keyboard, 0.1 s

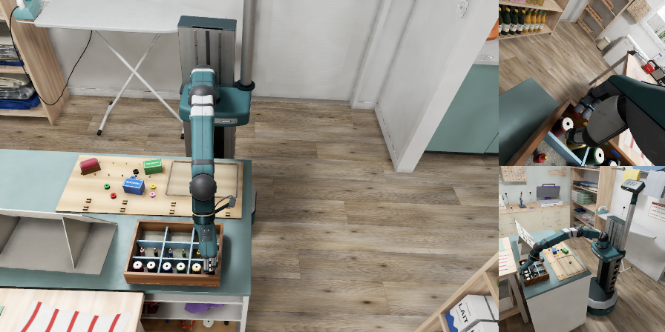R -60 1039 571, 0 100 0, 8 0 -100, 30, tips 14 24 125, 21 68 126, 4 69 126. Base. Camera 1133, 4 73 68, 100 -6 0

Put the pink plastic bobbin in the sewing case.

> a9 r1 w11 e1 x1
